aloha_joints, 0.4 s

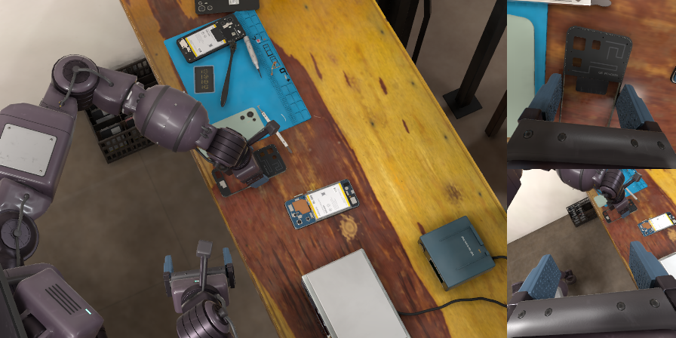R joints 120 66 -51 135 87 -55 -146, 540 22 1118, 23 77 -60, 96 -29 -2, 94. L joints 90 75 -66 104 -115 66 55, 759 285 780, 33 0 -95, 0 -100 0, 75. Torso joints 89. Camera 490 -422 2600, 14 36 -92, 91 -42 -3
[1.564, 1.317, -1.153, 1.807, -2.004, 1.146, 0.967, 0.79, 2.094, 1.155, -0.888, 2.364, 1.519, -0.968, -2.555, 1.00, 0.089]

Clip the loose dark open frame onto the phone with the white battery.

[1.586, 1.336, -1.134, 1.828, -1.975, 1.178, 0.961, 0.70, 2.094, 1.155, -0.888, 2.365, 1.519, -0.968, -2.554, 1.00, 0.089]
